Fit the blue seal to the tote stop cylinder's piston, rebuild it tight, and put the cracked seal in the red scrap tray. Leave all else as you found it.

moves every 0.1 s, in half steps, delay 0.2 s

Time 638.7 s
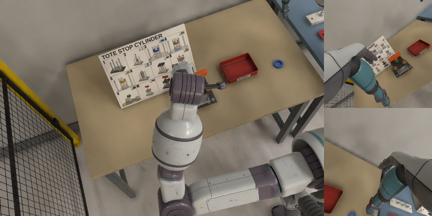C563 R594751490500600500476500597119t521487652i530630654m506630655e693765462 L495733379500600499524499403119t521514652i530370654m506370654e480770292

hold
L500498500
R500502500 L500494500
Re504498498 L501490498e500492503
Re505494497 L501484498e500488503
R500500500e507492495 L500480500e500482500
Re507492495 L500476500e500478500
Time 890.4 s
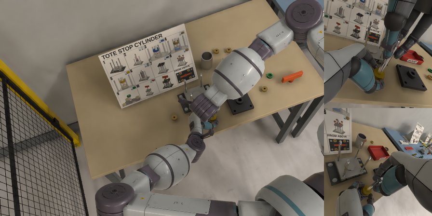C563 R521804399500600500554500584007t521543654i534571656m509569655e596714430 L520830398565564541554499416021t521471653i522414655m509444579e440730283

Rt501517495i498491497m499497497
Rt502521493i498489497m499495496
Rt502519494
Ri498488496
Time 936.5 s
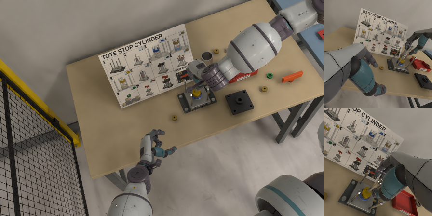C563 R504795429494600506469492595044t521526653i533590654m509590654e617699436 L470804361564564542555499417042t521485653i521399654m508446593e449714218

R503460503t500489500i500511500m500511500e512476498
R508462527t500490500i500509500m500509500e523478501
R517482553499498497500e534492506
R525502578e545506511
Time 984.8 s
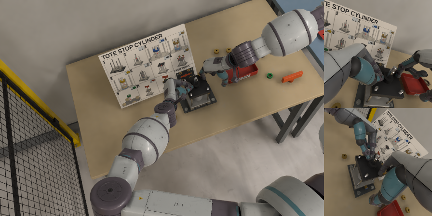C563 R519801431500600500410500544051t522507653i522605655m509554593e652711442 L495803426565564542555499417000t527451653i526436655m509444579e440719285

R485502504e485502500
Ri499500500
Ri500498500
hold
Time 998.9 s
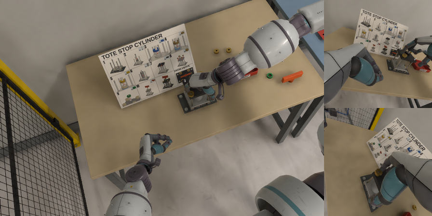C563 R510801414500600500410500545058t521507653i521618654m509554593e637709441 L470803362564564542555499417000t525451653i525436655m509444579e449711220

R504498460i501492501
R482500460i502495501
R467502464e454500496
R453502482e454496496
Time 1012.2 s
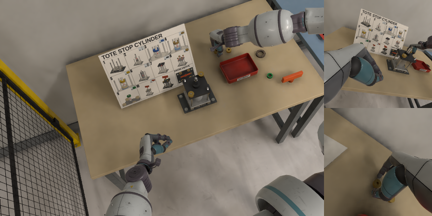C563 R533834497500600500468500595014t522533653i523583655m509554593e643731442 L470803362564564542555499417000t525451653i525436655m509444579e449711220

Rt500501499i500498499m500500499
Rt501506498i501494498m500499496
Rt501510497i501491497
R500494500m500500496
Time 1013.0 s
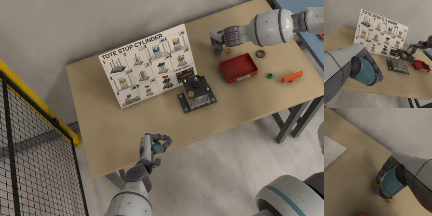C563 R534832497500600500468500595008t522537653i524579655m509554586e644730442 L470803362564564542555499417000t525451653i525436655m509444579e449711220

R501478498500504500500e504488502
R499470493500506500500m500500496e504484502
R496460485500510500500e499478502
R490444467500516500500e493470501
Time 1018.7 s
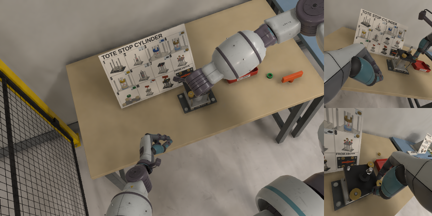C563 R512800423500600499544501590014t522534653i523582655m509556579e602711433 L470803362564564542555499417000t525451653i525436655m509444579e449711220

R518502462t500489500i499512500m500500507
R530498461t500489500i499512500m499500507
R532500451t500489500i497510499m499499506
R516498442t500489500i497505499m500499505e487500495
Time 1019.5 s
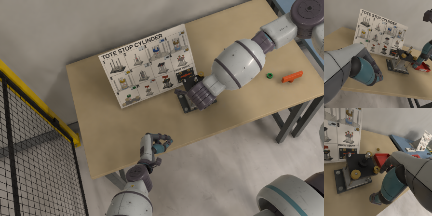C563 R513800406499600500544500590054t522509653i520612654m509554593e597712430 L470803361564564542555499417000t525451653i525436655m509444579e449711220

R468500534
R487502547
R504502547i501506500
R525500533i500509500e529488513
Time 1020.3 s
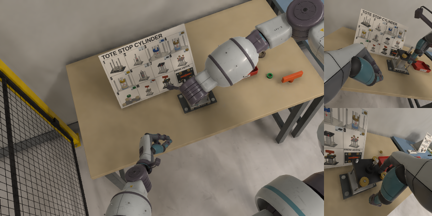C563 R511800415500600500544500590055t522508653i524614655m509554593e600711431 L470803362564564542555499417000t525451653i525436655m509444579e449711220

R495500455i498493501
R476500470i499491501
R460500492i501491501e464498483
R461500516i502493501
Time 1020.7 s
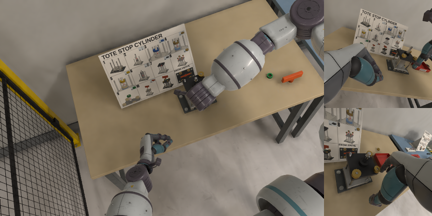C563 R513800406500600500545500589055t521508653i519613654m509554593e597713430 L470803362564564542555499417000t525451653i525436655m509444579e449711220

R469500532
R486504544i501501500
R504502547i501504499
R526500531i500508499
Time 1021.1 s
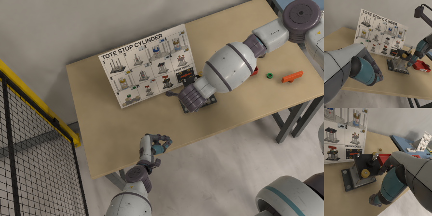C563 R506800409500600500545500590050t522508653i521602655m509554593e593712428 L470803362564564542555499417000t525451653i525436655m509444579e449711220

R542500509i499510499
R544500488i498509499e526490511
R539500469i497505500
R520498454i496497500
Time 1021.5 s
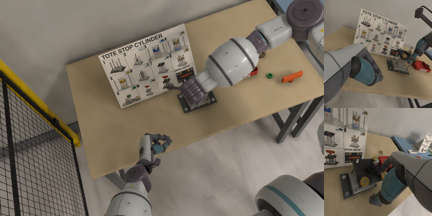C563 R512801414500600500544500590055t522508653i524614654m509554593e600711431 L470804362564564542555499417000t525451653i525436655m509444579e449711220

R499498452i497493501
R476500470i498491501
R461502494i500493501
R461502516i502496500
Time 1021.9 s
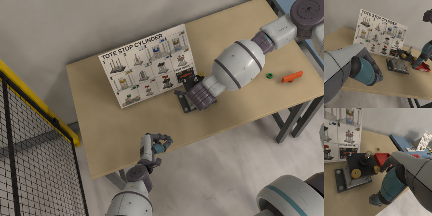C563 R513800406499600500544500590054t522508653i519611654m509554593e597712430 L470803362564564542555499417000t525451653i525436655m509444579e449711220

R469502532e487496495
R486502544i501503500
R505500545i501505500
R530498532i500508500
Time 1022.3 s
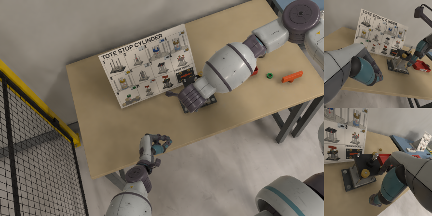C563 R506801411500600499544500590049t522508653i522602655m509554593e593712429 L470804362564564542555499417000t525451653i525436655m509444579e449711220

R546500509i499509500
R545500487i497508500
R536500467i497502500e513498505
R515498454i497496500e493498497
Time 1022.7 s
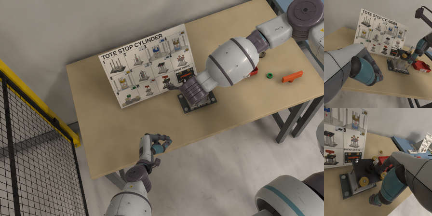C563 R513801414499600500544500590056t522508653i523615655m509554593e600712432 L470804362564564542555499417000t525451653i525436655m509444579e449711220

R494498452i498493500e476502490
R470500472i499491500e466500483
R457500499i500493500e466502483
R460500522i502497500e477500488
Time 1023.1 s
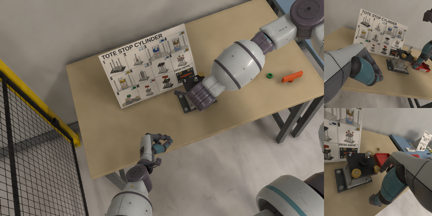C563 R514800406499600500544500590054t521508653i520612654m509554593e596712430 L470803362564564542555499417000t525451653i525436655m509444579e449711220

R474502537i501502500
R491498546
R511502546i501505500
R531502529i500508500
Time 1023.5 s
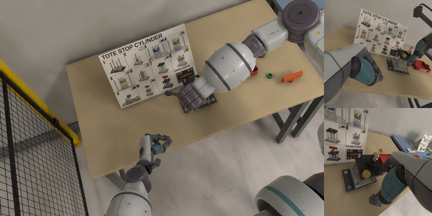C563 R506800410500600499544500590050t522508653i521602654m509554593e594712429 L470803362564564542555499417000t525451653i525436655m509444579e449711220

R547502503i499508500
R545500480i498506500
R535502465i497502500e511496505
R515500454i497496500
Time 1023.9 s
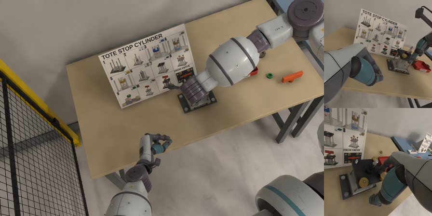C563 R513800414499600500544500590056t522508653i523615654m509554593e600712432 L470804362564564542555499417000t525451653i525436655m509444579e449711220

R494500452i498493501
R470500472i500491501
R458502497i501494500
R461500520i501497500
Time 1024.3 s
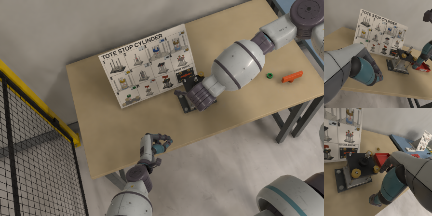C563 R513800406499600500544500590053t521508653i520609655m509554593e596712430 L470803362564564542555499417000t525451653i525436655m509444579e449711220

R472500534e493498497
R492500544i501503500e507492503
R509500545i501505500
R531498529i500508500
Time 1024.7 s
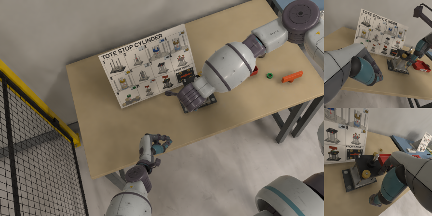C563 R506801411500600499544501590049t522508653i522601655m509554593e593712429 L470804362564564542555499417000t525451653i525436655m509444579e449711220

R545502502i500505499
R544502479i497505499
R533500464
R513498453i498495500e489498495
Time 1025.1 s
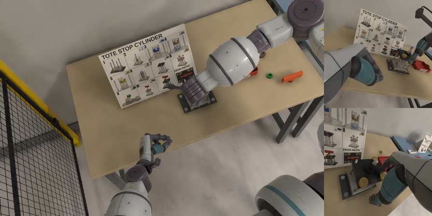C563 R513801414499600500544500590056t522508653i523615654m509554593e600712432 L470803362564564542555499417000t525451653i525436655m509444579e449711220

R494500452i499492501e474498489
R471500472i500490501
R456500496i501493501
R461500520i501497500
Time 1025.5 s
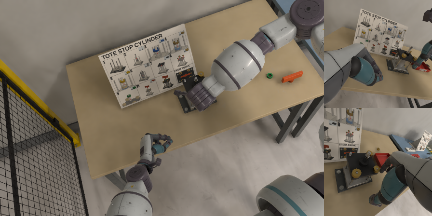C563 R512800406499600500544500590053t521508653i520609654m509554593e596712430 L470803362564564542555499417000t525451653i525436655m509444579e449711220

R474502535i501501500
R491500546i501503500
R502498551i501506500e518490508
R506496537i500507500
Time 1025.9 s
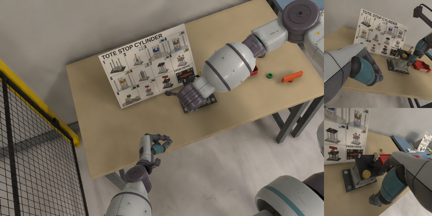C563 R506800412500600499544500590050t522508653i522603655m509554593e594713429 L470803362564564542555499417000t525451653i525436655m509444579e449711220

Ri500502500
hold
hold
R523502492
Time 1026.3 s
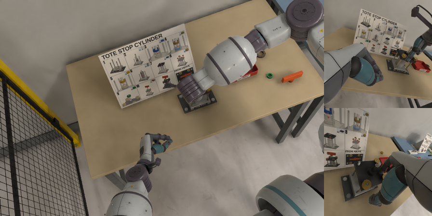C563 R507800417500600499544501590053t522508653i522609655m509554593e596711430 L470803362564564542555499417000t525451653i525436655m509444579e449711220

R544504484
R543504475
R531502463i497497500
R511500453i498493500
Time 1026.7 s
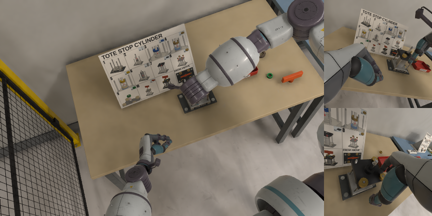C563 R512800415499600500544500590055t522508653i524613655m509554593e600712432 L470803362564564542555499417000t525451653i525436655m509444579e449711220

R493500449i499489501e474502489
R469502470i501489501e462496482
R453502497i501493501e462498482
R458500521i501501500e478506491
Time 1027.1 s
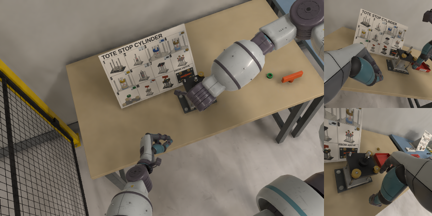C563 R514801406499600500544500590052t521508653i521607655m509554593e596712430 L470803362564564542555499417000t525451653i525436655m509444579e449711220

R475502533i500503500e493504497
R495498543i500504500
R509498545i500505500
R529502528i500507499
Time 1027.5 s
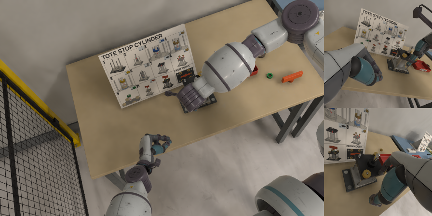C563 R506800412500600500544500590050t522508653i522603655m509554593e593712429 L470803362564564542555499417000t521449653i526437655m509444579e449711220

R541500500i499505499
R542500479
R530500465e507496503
R511500453i499495501
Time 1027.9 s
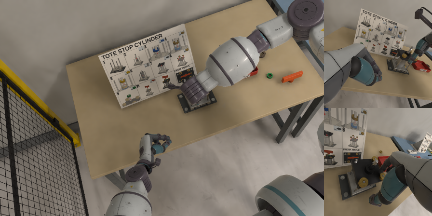C563 R512801415500600500544500590055t522508653i523613654m509554593e600712432 L470803362564564542555499417000t521450653i526436655m509444579e449711220

R493500449i500492501
R469500470i501490501
R455500498i501493501
R460500522i501497500
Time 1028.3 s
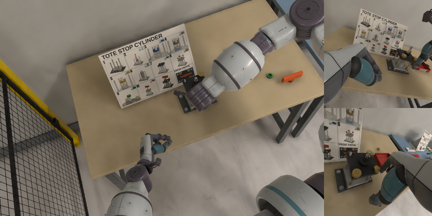C563 R514801406499600500545500590054t521508653i520610654m509554593e596712430 L470803362564564542555499417000t521450653i526436655m509444579e449711220

R472500534e492494494
R489498545i501502500
R500496550i501504500
R507500535i500504500
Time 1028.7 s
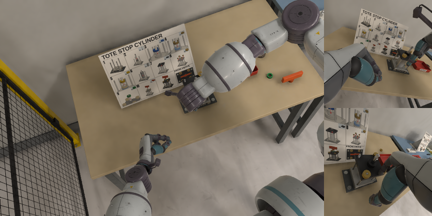C563 R506800412500600500544500590050t522508653i522603655m509554593e593712428 L470803362564564542555499417000t521450653i526436655m509444579e449711220

Ri500503500
hold
hold
R500480500t500502500i500498500
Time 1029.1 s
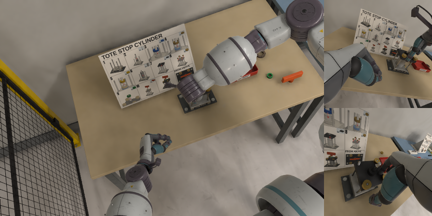C563 R507800417500600499544501590052t522508653i522608655m509554593e596712430 L470803362564564542555499417000t521450653i526436655m509444579e449711220

R501460503t500505500i500495500
R510454517t500508500i500492500e517468505
R521464537t500510500i500490500
R534478562t500511500i500489500
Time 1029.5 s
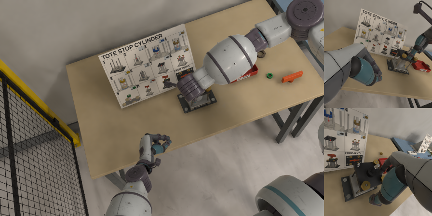C563 R507795417500600500544500590047t522511653i522604655m509554593e598708430 L470803362564564542555499417000t521450653i526436655m509444579e449711220

R545492582t500510500i500495500e560490523
R551506589t500502500i500495500e564496523
R551512589t500502500i500496500e565500521
R549514590t500499500i500498500e562500518
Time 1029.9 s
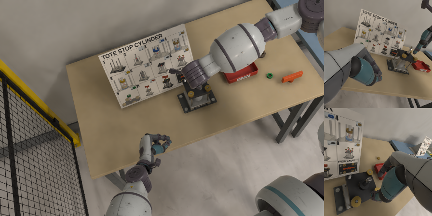C563 R515791432500600499544501590030t522524653i522594655m509554593e610706435 L470804362564564542555499417000t521450653i526436655m509444579e449711220

R549522588t500505499i500494499m500500498e558506516
R550524587t500502500i500499500m499500500
R550528587t500503500i500497500
R550532587t499500500i500502500m500500501e552516511
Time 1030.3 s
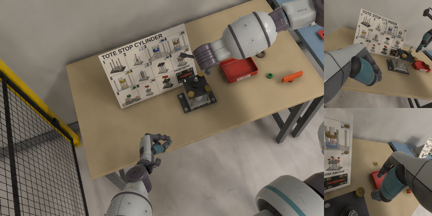C563 R526796453500600499544501590025t522526653i522588654m509554592e623707439 L470803362564564542555499417000t521450653i526436655m509444579e449711220

R548534586e546514509
R547536583t500499500e543516507
R546540581e534518506
R544544580
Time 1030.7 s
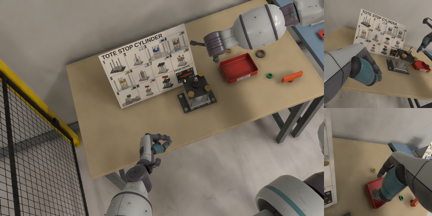C563 R537803472500600499544501590025t521526653i522590654m509554592e633711441 L470803362564564542555499417000t521450653i526436655m509444579e449711220

R543550577
R541558572
R537566566e514534502
R525574548e497536501
